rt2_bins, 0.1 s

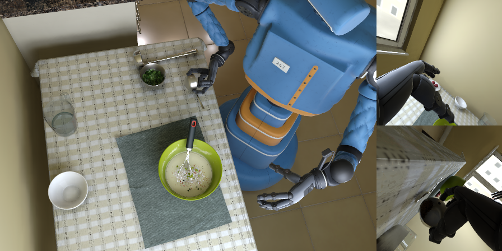R 223 -349 72, 77 -63 -6, 61 76 -22, 39, tips 17 8 120, 27 81 115, 6 45 63, -14 43 56. L 574 108 460, 20 -90 -38, -98 -16 -13, 96, tips 17 13 122, 29 -106 124, 6 -107 125, -18 -107 121. Camera 1016 -3 1658, -36 -14 -92, -54 84 8

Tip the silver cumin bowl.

0 128 128 128 127 127 128 192 128 128 128 128 128 128 128 128 128 128 128 128 128 128 128 128 128 128 0 128 128 128 128 128 128 128 128 128 128 128 128
